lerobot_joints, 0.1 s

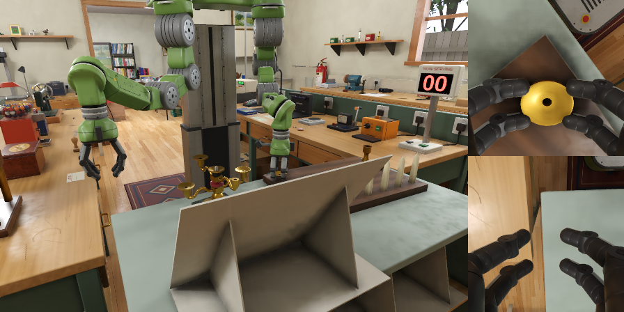R joints 47 -12 73 52 119 148 -17, 372 -508 1030, 0 0 -100, 0 100 0, 29, tips 18 -23 147, 18 22 147, -18 22 147, -18 -22 147. L joints -24 -39 72 62 38 -116 21, 377 67 895, 0 0 -100, -75 67 0, 32, tips 19 25 130, 18 -23 130, -18 -23 129, -18 24 130. Torso joints 819. Base. Camera 1176 -513 1321, -85 42 -33, 45 89 -2
{"right_j1.pos": 46.8, "right_j2.pos": -12.1, "right_j3.pos": 73.4, "right_j4.pos": 51.6, "right_j5.pos": 119.4, "right_j6.pos": 148.5, "right_j7.pos": -17.4, "right_grip.pos": 23, "right_thumb_x.pos": 18.4, "right_thumb_y.pos": -22.8, "right_thumb_z.pos": 146.7, "right_index_x.pos": 18.4, "right_index_y.pos": 22.5, "right_index_z.pos": 146.6, "right_middle_x.pos": -18.4, "right_middle_y.pos": 22.5, "right_middle_z.pos": 146.6, "right_ring_x.pos": -18.4, "right_ring_y.pos": -22.4, "right_ring_z.pos": 146.6, "left_j1.pos": -23.9, "left_j2.pos": -38.9, "left_j3.pos": 71.8, "left_j4.pos": 61.7, "left_j5.pos": 38.4, "left_j6.pos": -116.0, "left_j7.pos": 20.8, "left_grip.pos": 25, "left_thumb_x.pos": 18.8, "left_thumb_y.pos": 25.1, "left_thumb_z.pos": 129.8, "left_index_x.pos": 18.4, "left_index_y.pos": -22.7, "left_index_z.pos": 129.8, "left_middle_x.pos": -18.4, "left_middle_y.pos": -22.8, "left_middle_z.pos": 129.4, "left_ring_x.pos": -18.4, "left_ring_y.pos": 24.5, "left_ring_z.pos": 130.1, "t1.pos": 819.2, "forward.pos": 0.0, "left.pos": 0.0, "turn_left.pos": 0.0}

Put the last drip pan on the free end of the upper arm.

{"right_j1.pos": 46.8, "right_j2.pos": -12.1, "right_j3.pos": 73.4, "right_j4.pos": 51.6, "right_j5.pos": 119.4, "right_j6.pos": 148.5, "right_j7.pos": -17.4, "right_grip.pos": 23, "right_thumb_x.pos": 18.4, "right_thumb_y.pos": -23.2, "right_thumb_z.pos": 146.1, "right_index_x.pos": 18.4, "right_index_y.pos": 22.6, "right_index_z.pos": 146.6, "right_middle_x.pos": -18.4, "right_middle_y.pos": 22.6, "right_middle_z.pos": 146.6, "right_ring_x.pos": -18.4, "right_ring_y.pos": -22.6, "right_ring_z.pos": 146.6, "left_j1.pos": -23.9, "left_j2.pos": -39.3, "left_j3.pos": 72.4, "left_j4.pos": 61.8, "left_j5.pos": 38.7, "left_j6.pos": -116.6, "left_j7.pos": 21.1, "left_grip.pos": 13, "left_thumb_x.pos": 18.7, "left_thumb_y.pos": 20.9, "left_thumb_z.pos": 128.2, "left_index_x.pos": 18.4, "left_index_y.pos": -14.2, "left_index_z.pos": 126.4, "left_middle_x.pos": -18.4, "left_middle_y.pos": -14.4, "left_middle_z.pos": 126.1, "left_ring_x.pos": -18.4, "left_ring_y.pos": 14.1, "left_ring_z.pos": 126.1, "t1.pos": 819.2, "forward.pos": -0.1, "left.pos": -0.1, "turn_left.pos": 0.0}
